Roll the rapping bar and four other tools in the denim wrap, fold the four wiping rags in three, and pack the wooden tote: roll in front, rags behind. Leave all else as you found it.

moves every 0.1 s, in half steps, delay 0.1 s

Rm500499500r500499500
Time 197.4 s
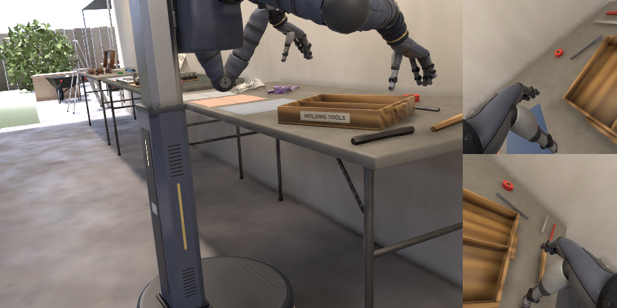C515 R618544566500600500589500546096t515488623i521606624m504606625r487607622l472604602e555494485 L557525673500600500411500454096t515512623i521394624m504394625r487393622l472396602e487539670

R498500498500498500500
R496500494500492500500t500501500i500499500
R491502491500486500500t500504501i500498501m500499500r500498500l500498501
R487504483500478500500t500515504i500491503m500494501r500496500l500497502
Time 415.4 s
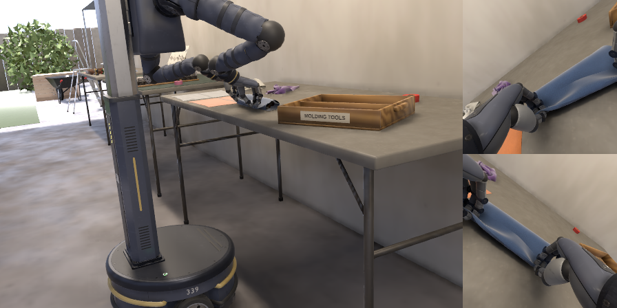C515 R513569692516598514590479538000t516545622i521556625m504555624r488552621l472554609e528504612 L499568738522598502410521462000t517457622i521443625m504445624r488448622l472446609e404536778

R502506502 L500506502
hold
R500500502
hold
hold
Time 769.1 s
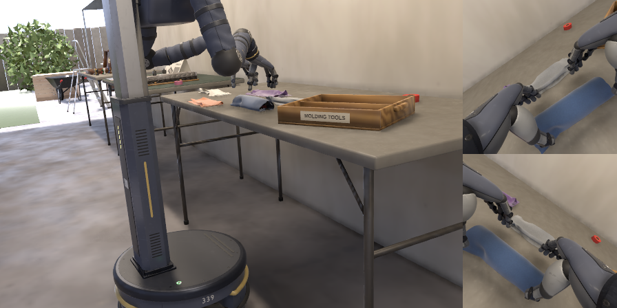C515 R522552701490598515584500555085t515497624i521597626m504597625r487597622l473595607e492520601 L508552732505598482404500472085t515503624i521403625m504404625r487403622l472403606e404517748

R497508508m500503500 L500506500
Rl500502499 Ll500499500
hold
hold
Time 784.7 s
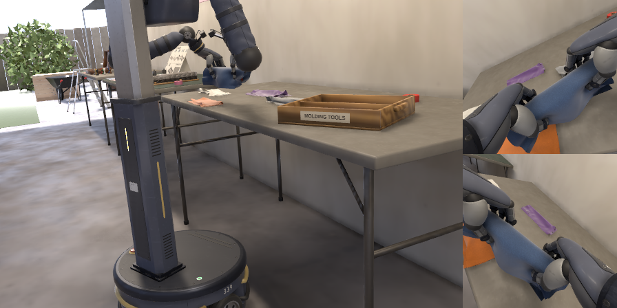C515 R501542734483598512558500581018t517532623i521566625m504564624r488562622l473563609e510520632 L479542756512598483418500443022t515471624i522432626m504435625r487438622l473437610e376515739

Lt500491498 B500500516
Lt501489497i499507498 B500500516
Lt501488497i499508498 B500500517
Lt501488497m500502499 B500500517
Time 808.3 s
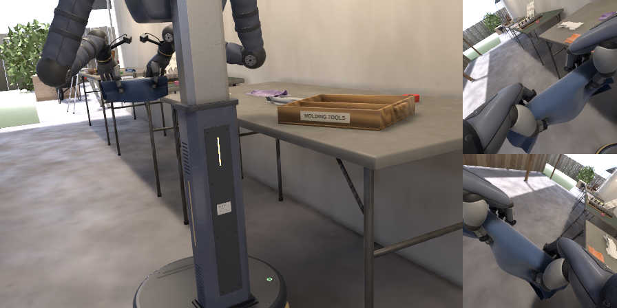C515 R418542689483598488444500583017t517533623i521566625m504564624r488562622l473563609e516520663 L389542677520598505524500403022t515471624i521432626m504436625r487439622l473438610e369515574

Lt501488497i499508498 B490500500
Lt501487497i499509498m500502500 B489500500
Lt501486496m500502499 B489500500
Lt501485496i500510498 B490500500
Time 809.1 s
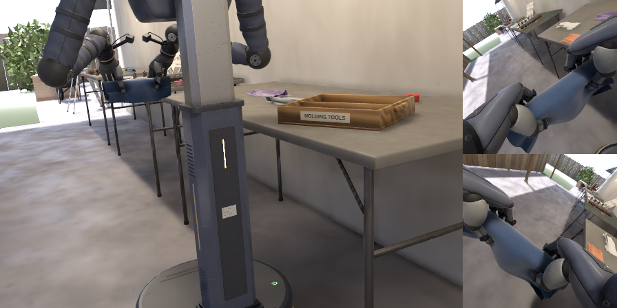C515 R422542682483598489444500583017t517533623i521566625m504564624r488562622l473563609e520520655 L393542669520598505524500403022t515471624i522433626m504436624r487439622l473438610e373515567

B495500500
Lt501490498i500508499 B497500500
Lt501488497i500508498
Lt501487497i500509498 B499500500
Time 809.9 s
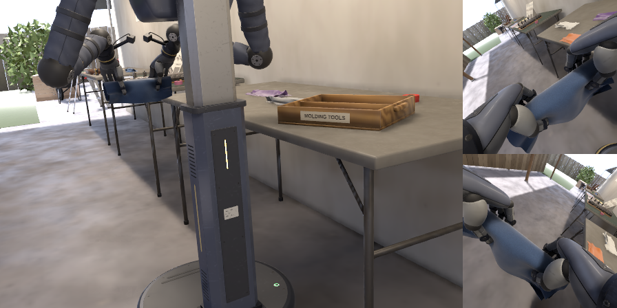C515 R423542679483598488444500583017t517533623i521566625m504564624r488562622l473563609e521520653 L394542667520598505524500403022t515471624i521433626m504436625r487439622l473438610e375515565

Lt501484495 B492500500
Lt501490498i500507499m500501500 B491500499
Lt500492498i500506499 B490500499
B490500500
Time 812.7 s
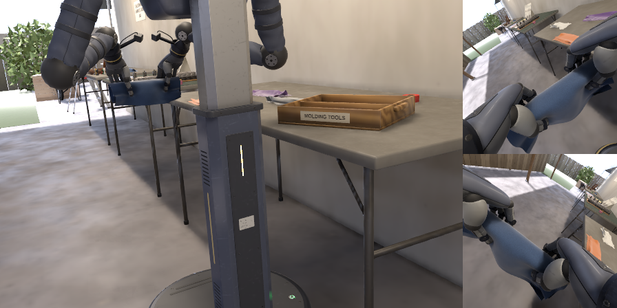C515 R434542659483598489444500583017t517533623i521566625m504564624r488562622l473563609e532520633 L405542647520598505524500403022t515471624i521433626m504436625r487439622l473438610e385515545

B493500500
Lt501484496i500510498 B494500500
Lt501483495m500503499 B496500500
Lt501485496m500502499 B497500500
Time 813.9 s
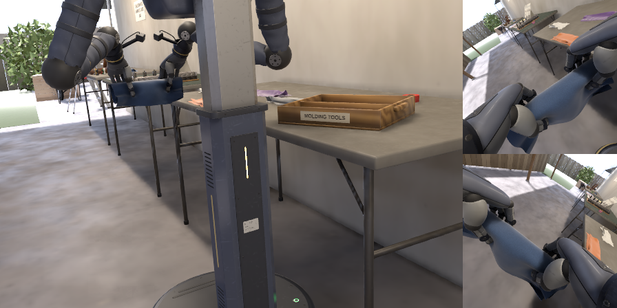C515 R436542654483598489444500583017t517533623i521566625m504564624r488562622l473563609e535520628 L408542642520598505524500403022t515471624i521433626m504436625r487439622l473438610e388515540

Lt501484496i499510498 B490500500
Lt501483495i499511497m500503499 B488500500
Lt501487497i500509498m500502500 B487500500
Lt500492498i500506499m500501500 B486500500
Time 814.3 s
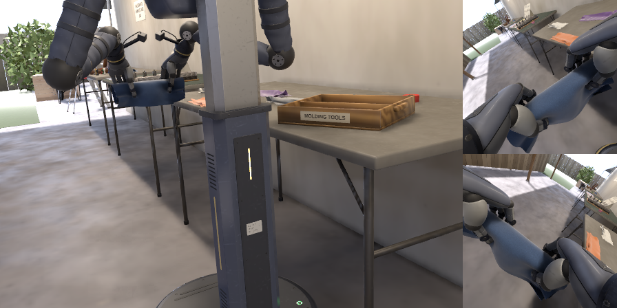C515 R438542650483598488444500583017t517533623i521566625m504564624r488562622l473563609e537520624 L410542638520598505524500403021t515471624i521433626m504436625r487439622l473438610e390515536

B486500500
Lt501491498i499507499 B485500500
Lt501489497 B484500500
Lt501488497i500508498 B483500500
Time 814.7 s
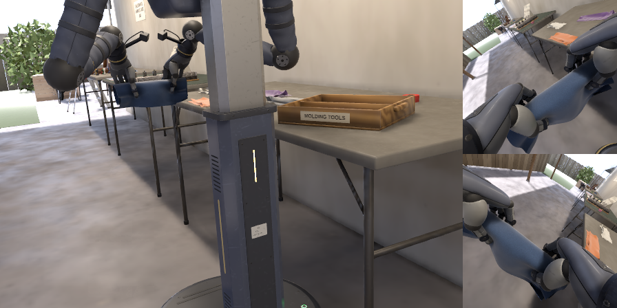C515 R441542645483598488444500583017t517533623i521566625m504564624r488562622l473563609e539520618 L413542632520598505524500403022t515472624i521432626m504436625r487439622l473438610e393515531

Lt501487497i500509498m500502499 B483500500
Lt501486497i500510498 B483500500
Lt501485496i499510498 B483500500
Lt501484495 B482500500
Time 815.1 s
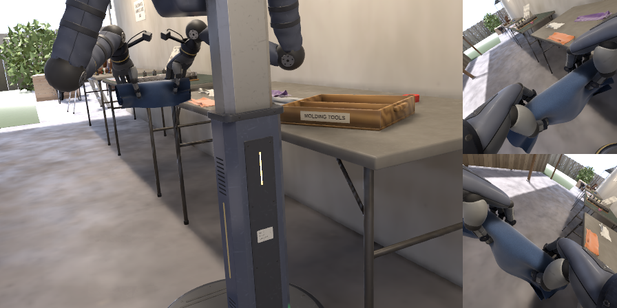C515 R445542638483598489444500583017t517533623i521566625m504564624r488562622l473563609e543520612 L416542626520598505524500403022t515471624i521433626m504436625r487439622l473438610e396515524

Lt501483495i499511497m500503499 B482500500
Lt501487497i500509498m500502500 B482500500
Lt500492499i500506499m500501500 B483500500
B483500500
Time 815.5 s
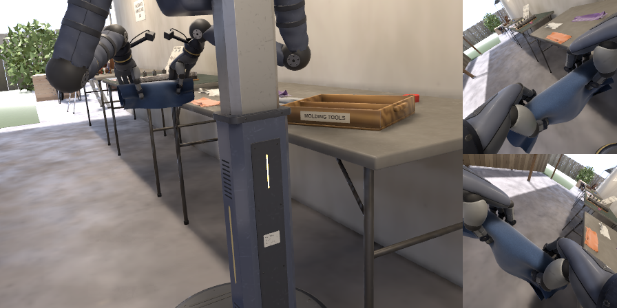C515 R448542631483598489444500583017t517533623i521566625m504564624r488562622l473563609e546520605 L420542619520598505524500403022t515471624i521433626m504436625r487439622l473438610e399515517

Lt501490498i499507499 B484500500
Lt501489497i499508498 B484500499
Lt501487497 B485500499
Lt501487497i500509498m500502499 B485500500
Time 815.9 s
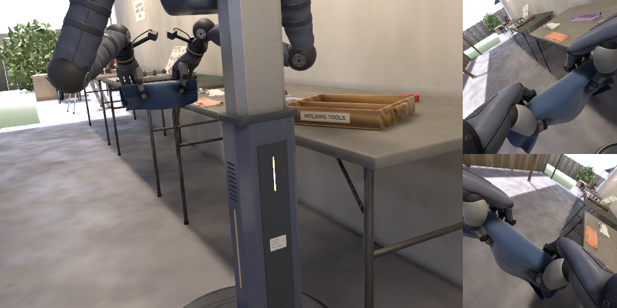C515 R452542625483598489444500583017t517533623i521566625m504564624r488562622l473563609e550520599 L423542613520598505524500403022t515471624i521433626m504436625r487439622l473438610e403515511

Lt501486496i500509498 B486500500
Lt501485496i500510498 B487500500
Lt501483495m500503499 B489500500
Lt501489497i499508498m500501499 B490500500
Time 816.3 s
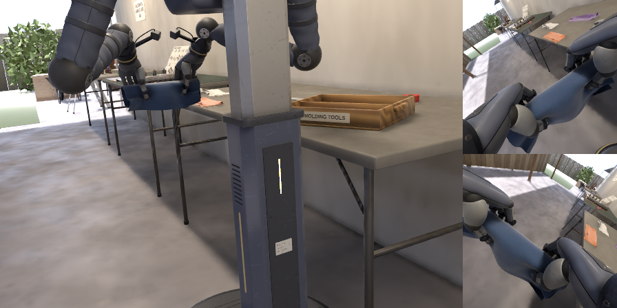C515 R454542620483598489445500583017t517533623i521566625m504564624r488562622l473563609e552520594 L426542608520598505524500403021t515471624i522433626m504436625r487439622l473438610e405515506

Lt500492498i499507499m500501500 B491500500
B492500500
Lt501490498 B493500500
Lt501489497i500508498 B495500500
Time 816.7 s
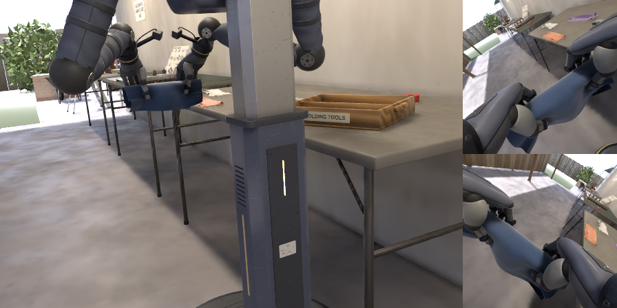C515 R456542617483598489445500583017t517533623i521566625m504564624r488562622l473563609e554520590 L427542605520598505524500403022t515472624i521432626m504436625r487439622l473438610e407515503

L500498500t501488497 B502500500
Lt501487497i500509498m500502499
Lt501486497i499509498
Lt501484496i499510498
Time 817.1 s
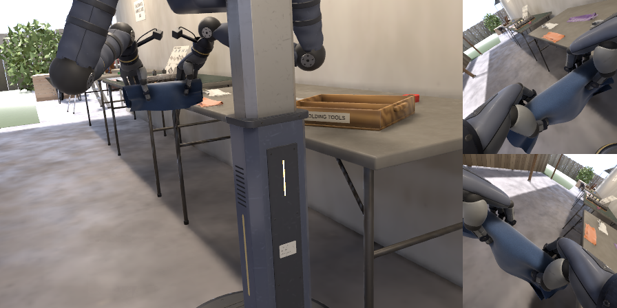C515 R456542617483598489445500583017t517533623i521566625m504564624r488562622l473563609e554520590 L427542605520598505524500403022t515471624i522433626m504436625r487439622l473438610e407515502

Lm500503499
Lt501487497i500509498m500502500
Lt501492498i500507499m500501500
hold
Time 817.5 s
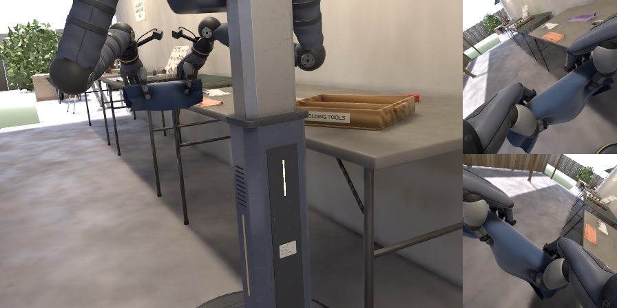C515 R456542617483598489445500583017t517533623i521566625m504564624r488562622l473563609e554520590 L428542605520598505524500403022t515471624i521433626m504436625r487439622l473438610e407515502

Lt501490498
Lt501488497i499508498
Lt501487497
Lt501486497i499509498m500502499
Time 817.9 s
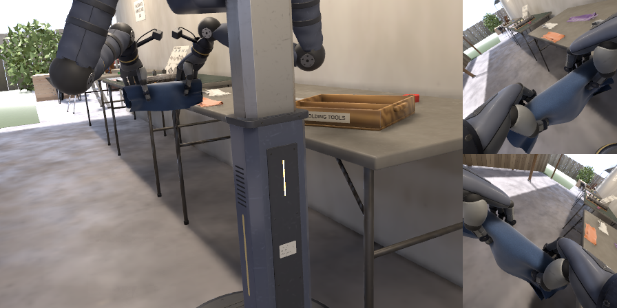C515 R456542617483598489445500583017t517533623i521566625m504564624r488562622l473563609e554520590 L427542605520598505524500403022t515472624i521433626m504436625r487439622l473438610e407515502

Lt501485496i500509498
Lt501484496i500510498
Lt501483495 B500500498
Li499511497m501503499 B500500496
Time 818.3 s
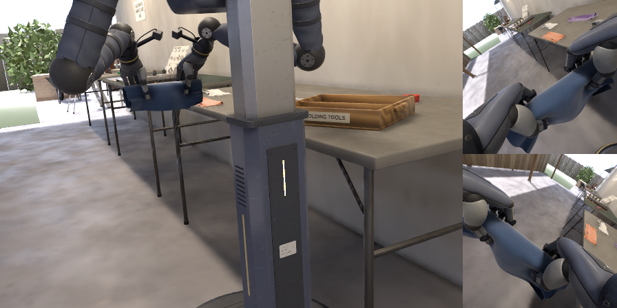C515 R456542617483598489445500583017t517533623i521566625m504564624r488562622l473563609e554520590 L427542605520598505524500403021t515471624i521433626m504436625r487439622l473438610e407515502

Lt501489497i499508498m500501499 B500500493
Lt500492499i500506499 B500500491
B500500489
Lt501490498i500507499m500501500 B500500487
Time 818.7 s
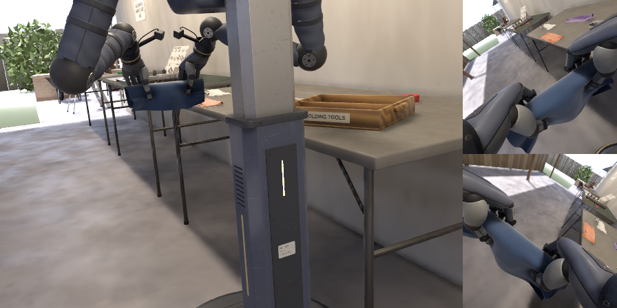C515 R458542618483598489446500584017t517532623i521566625m504564624r488562622l473563609e555520589 L429542606520598504522500402022t515472625i521433626m504436624r487439622l473438610e407515504

Lt501489497 B500500485
Lt501487497i499509498 B500500484
Lt501487497m500502500 B500500484
Lt501486496i499510497 B500500483
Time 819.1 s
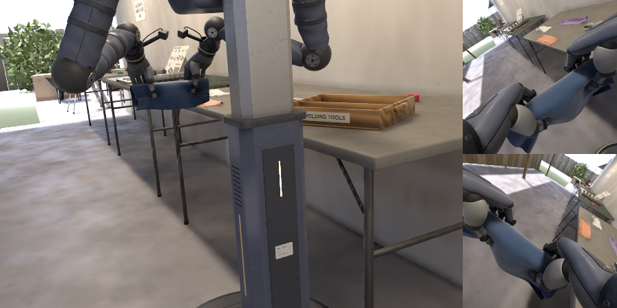C515 R462542620482598490450500587017t517533623i521566625m504564624r488562622l473563609e558520587 L433542610521598504518500402022t515471624i521432626m504436625r487439622l473438610e406515508

Lt501485496 B500500483
Lt501483495i500510497m501503499 B500500483
Lt501487497i500508498m501502499 B500500483
Lt501492498i500506499m500501500 B500500484
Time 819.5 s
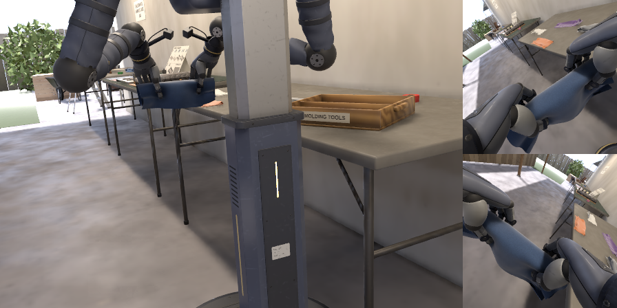C515 R467542622482598491454500589017t517533623i521566625m504564624r488562622l473563609e561520584 L437542613521598502513500401021t515471624i521433625m504436625r487439622l473438610e406515513

B500500485
B500500487
Lt500490498i500507499 B500500489
Lt500489497 B500500491
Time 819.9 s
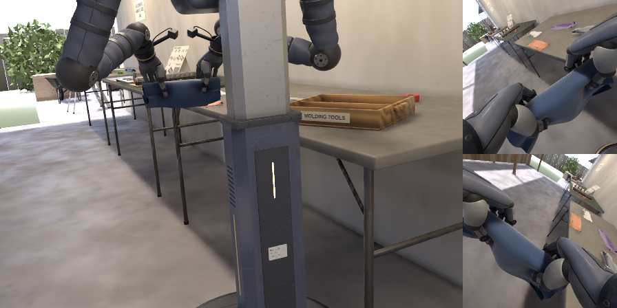C515 R471542623481598491458500591017t517532623i521566625m504564624r488562622l473563609e564520581 L441542615521598502508500400022t515471624i521433625m504436625r487439622l473438610e405515517

Lt501488497i500508498 B500500493
Lt501486497i499509498m500502499 B500500496
Lt501485496i499510498
Lt501484496 B500500499
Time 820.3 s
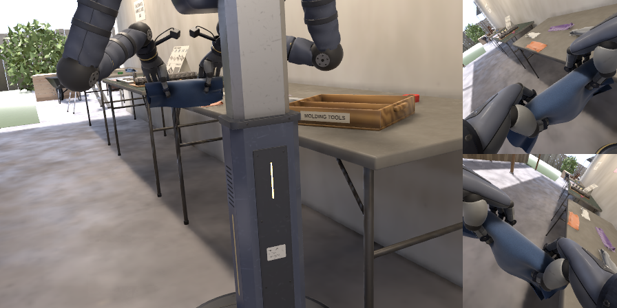C515 R473542623481598492460500592017t517533623i521566625m504564624r488562622l473563609e565520580 L443542617521598501507500400021t515471624i521433625m504436625r487439622l473438610e405515519

Lt501487496i500509498 B500500497
Lt500492498i500506499m500501500 B500500494
B500500491
Lt500491498i500507499 B500500489
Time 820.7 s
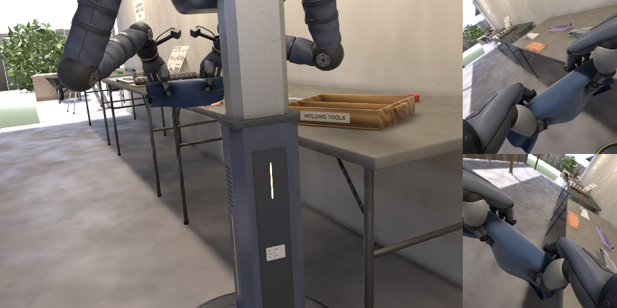C515 R474542624481598492461500592017t517532623i521566625m504564624r488562622l473563609e565520579 L444542617521598501505500400022t515471624i521433626m504436625r487439622l473438610e405515520

Lt500489498 B500500487
Lt501488497i499508498 B500500485
Lt501487497i499509498 B500500484
Lt501486496m500502499 B500500483
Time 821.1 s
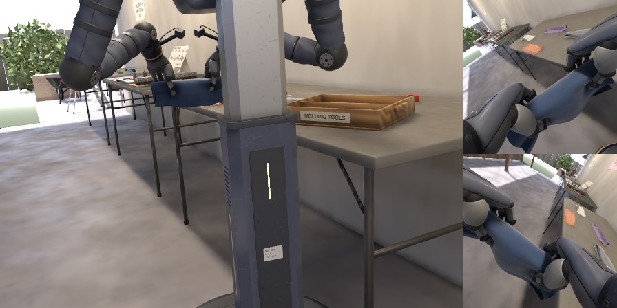C515 R478542625481598493465500594017t517532623i521566625m504564624r488562622l473563609e567520577 L447542619521598500502500400022t515471624i521433626m504436625r487439622l473438610e405515523

Lt501485496i500510498 B500500483
Lt501484496 B500500483
Lt501483495i500511497m501503499 B500500483
Lt501482495i499512497 B500500484
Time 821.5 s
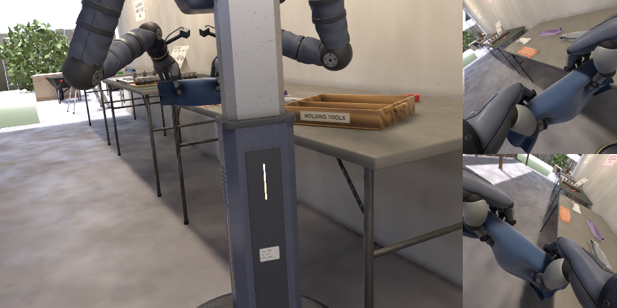C515 R483542626480598494469500595017t517533623i521566625m504564624r488562622l473563609e570520573 L452542622521598499496500400021t516471624i521433626m504436625r487439622l473438610e405515528

Lt501481495m500504499 B500500485
Lt501480494i499512497 B500500487
B500500489
Lt501483495 B500500492
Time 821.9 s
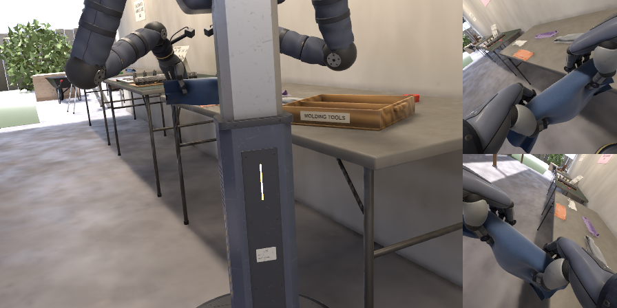C515 R487542626480598494473500596017t517533623i521566625m504564624r488562622l473563609e572520570 L457542624521598498492500400021t515470624i521433626m504436625r487439622l473438610e405515532

Lt501487497i500509498m501502499 B500500494
Lt501488497 B500500496
Lt501487496
Lt501485496i500510498
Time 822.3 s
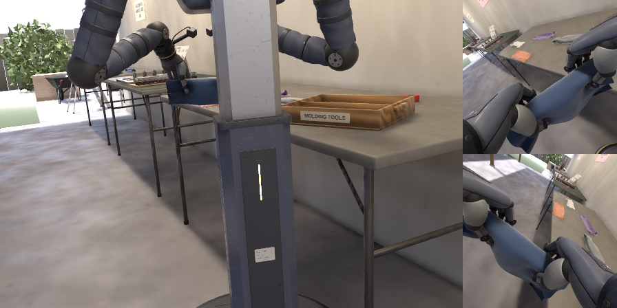C515 R489542627480598495475500597017t517533623i521566625m504564624r488562622l473563609e573520569 L458542625521598498491500400021t516471624i521433626m504436625r487439622l473438610e405515534

Lt501484496m500503499
Lt501483495i499511497
Lt501482495i499512497
Lt501481494m500504498
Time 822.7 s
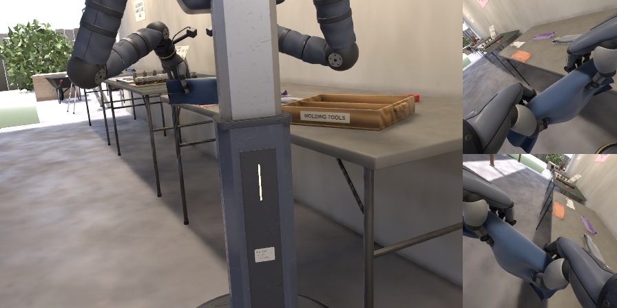C515 R489542627480598495475500597017t517533623i521566625m504564624r488562622l473563609e573520569 L458542625521598498491500400021t516470624i521433626m504436625r487439622l473438610e405515534

Lt501480494i500512497
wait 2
Lt501482494
Lt501483495i499511497m500503499
Lt501485496i499510498
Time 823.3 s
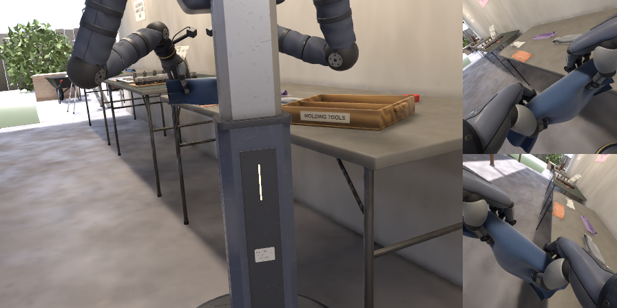C515 R489542627480598495475500597017t517533623i521566625m504564624r488562622l473563609e573520569 L458542625521598498491500400021t516470624i521433625m504436625r487439622l473438610e405515534

Lt500490498i500507499m500501500
Lt500492498i500506499
Lt500491498i500507499
Lt500489497i500508498
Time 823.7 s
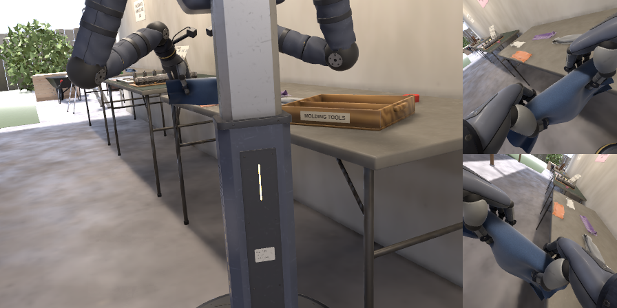C515 R489542627480598495475500597017t517533623i521566625m504564624r488562622l473563609e573520569 L458542625521598498491500400022t516471624i521432626m504436625r487439622l473438610e405515534

Lt500488497i499509498m500502499
Lt500487497
Lt501486496i499510498m500503499
Lt501484496
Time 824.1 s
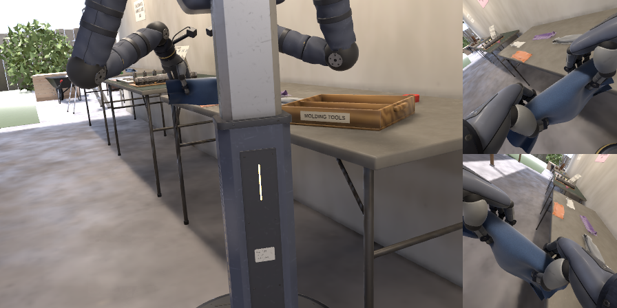C515 R489542627480598495475500597017t517533623i521566625m504564624r488562622l473563609e573520569 L458542625521598498491500400022t515471624i521433626m504436625r487439622l473438610e405515534

Lt501483495i500511497
Lt501482495
Lt501481495i500512497m500504499
Lt501480494
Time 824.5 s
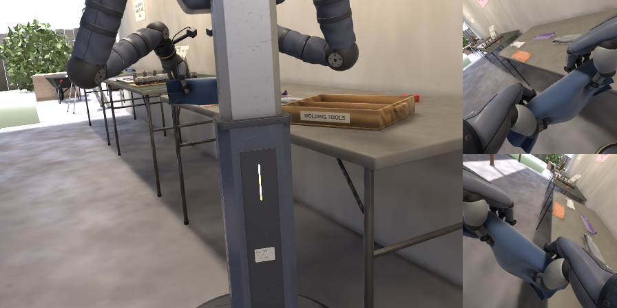C515 R489542627480598495475500597017t517533623i521566625m504564624r488562622l473563609e573520569 L458542625521598498491500400021t516470624i521433625m504436625r487439622l473438610e405515534

Lt501486496i500510498m500503499
Lt500492498i500507499m500501499
hold
Lt500490498
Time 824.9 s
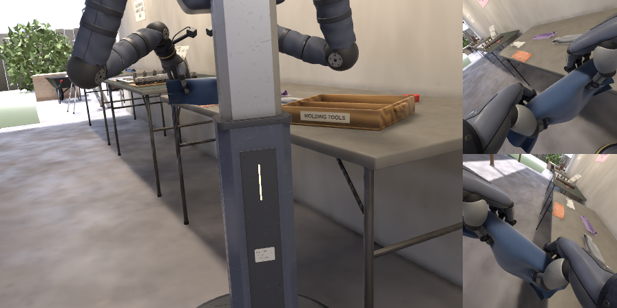C515 R489542627480598495475500597017t517533623i521566625m504564624r488562622l473563609e573520569 L458542625521598498491500400022t516471624i522432626m504436625r487439622l473438610e405515534

Lt500489497i499508498 B501500500
Lt500488497i499509498 B503500500
Lt501487497m500502500 B505500500
Lt501486496i500510498 B506500500
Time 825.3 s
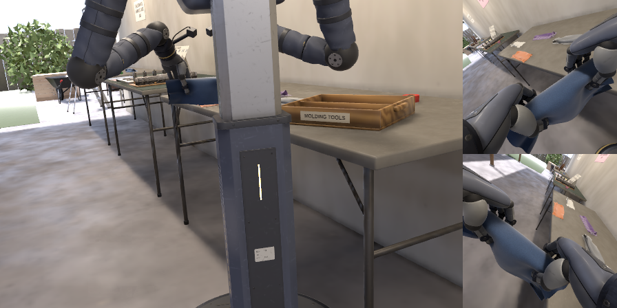C515 R489542627480598495475500597017t517533623i521566625m504564624r488562622l473563609e573520569 L458542625521598498491500400022t515471624i521433626m504436625r487439622l473438610e405515535

Lt501484496m501503499 B507500500
Li500511498 B508500500
Lt501482495i499512497 B509500500
Lm500504499 B510500500
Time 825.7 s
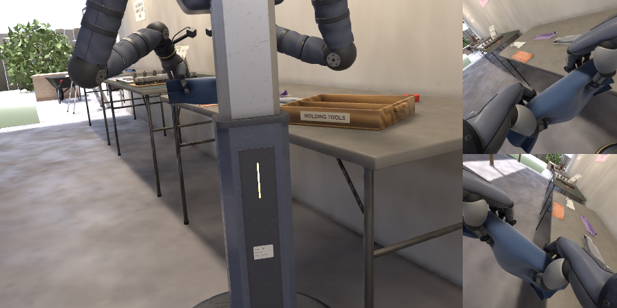C515 R488542630480598495475500597017t517533623i521566625m504564624r488562622l473563609e573520572 L458542628521598498491500400021t516471624i522432626m504436625r487439622l473438610e405515538

Lt501480494i499513497 B511500500
B511500500
B510500500
B510500500
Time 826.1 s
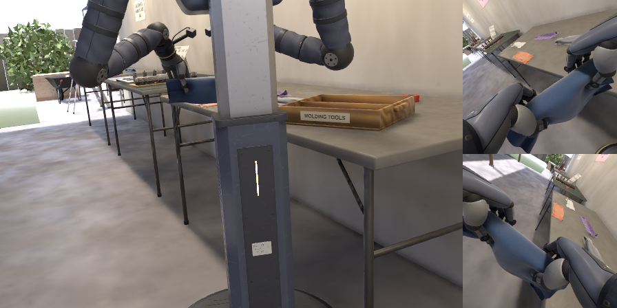C515 R488542635480598495475500597017t517533623i521566625m504564624r488562622l473563609e572520576 L457542633521598498491500400021t516470624i521433626m504436625r487439622l473438610e404515542

B510500500
B509500500
B508500500
B507500500
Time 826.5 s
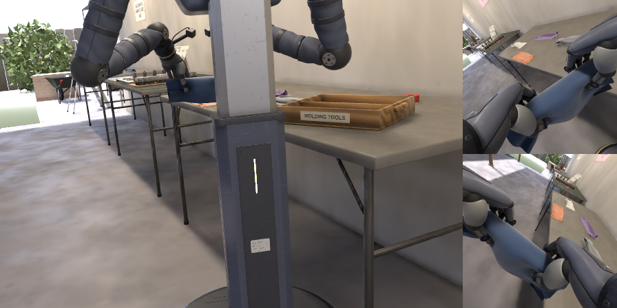C515 R487542639480598495475500597017t517533623i521566625m504564624r488562622l473563609e571520580 L456542637521598498491500400021t516470624i521433626m504436625r487439622l473438610e404515546

B506500500
B504500500
hold
hold
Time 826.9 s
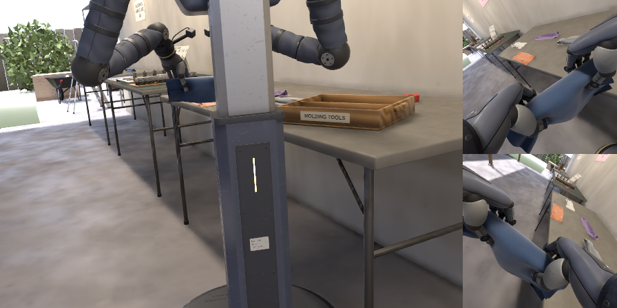C515 R487542641480598495475500597017t517533623i521566625m504564624r488562622l473563609e571520583 L456542639521598498491500400021t516470624i521433626m504436625r487439622l473438610e403515549

B501500500
B503500500
B504500500
B506500500
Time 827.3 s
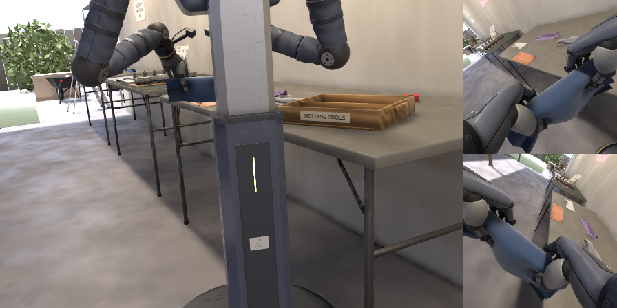C515 R487542642480598495475500597017t517533623i521566625m504564624r488562622l473563609e571520584 L456542640521598498491500400021t516470624i521433626m504436625r487439622l473438610e403515549

B507500501
B508500501
B509500500
B510500500
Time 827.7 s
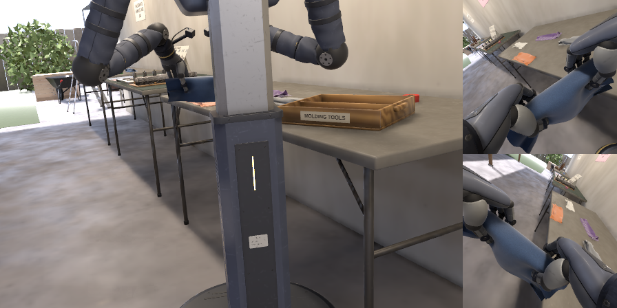C515 R486542645480598495475500597017t517533623i521566625m504564624r488562622l473563609e570520586 L455542643521598498491500400021t516470624i521433626m504436625r487439622l473438610e403515552

B510500500
B510500500
B510500500
B510500500
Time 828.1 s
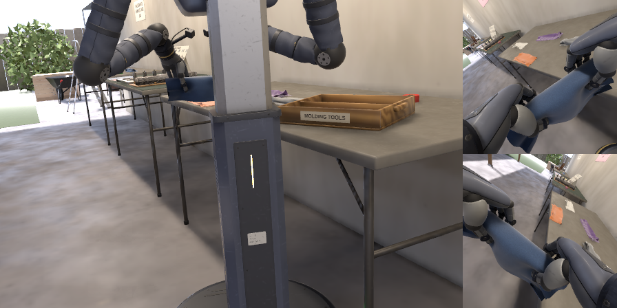C515 R486542649480598495475500597017t517533623i521566625m504564624r488562622l473563609e570520591 L455542647521598498491500400021t516470624i521433626m504436625r487439622l473438610e402515556

B510500500
B509500500
B507500500
B506500500
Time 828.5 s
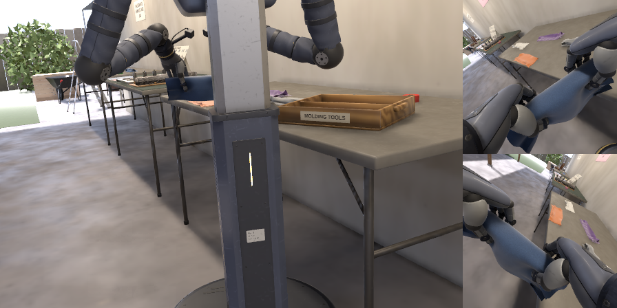C515 R485542653480598495475500597017t517533623i521566625m504564624r488562622l473563609e569520595 L454542651521598498491500400021t516470624i521433626m504436625r487439622l473438610e402515560

B505500500
hold
hold
B500500499
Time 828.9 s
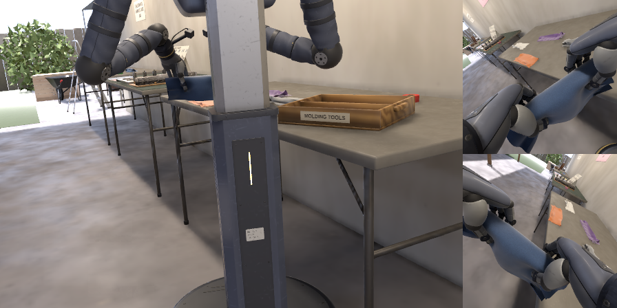C515 R485542655480598495475500597017t517533623i521566625m504564624r488562622l473563609e569520597 L454542653521598498491500400021t516470624i521433626m504436625r487439622l473438610e401515562

B500500497
B500500494
B500500491
B500500489
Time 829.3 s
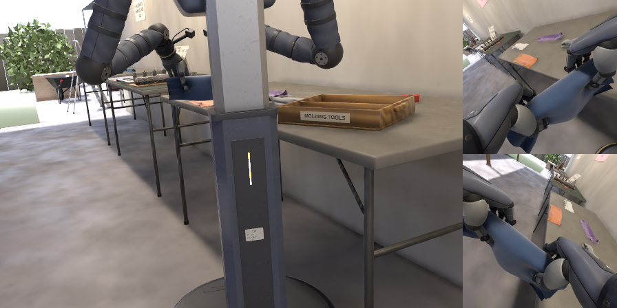C515 R486542655480598495476500597017t517533623i521566625m504564624r488562622l473563609e569520596 L455542653521598498490500401021t516470624i521433626m504436625r487439622l473438610e401515563

B500500488
B500500486
B500500485
B500500484
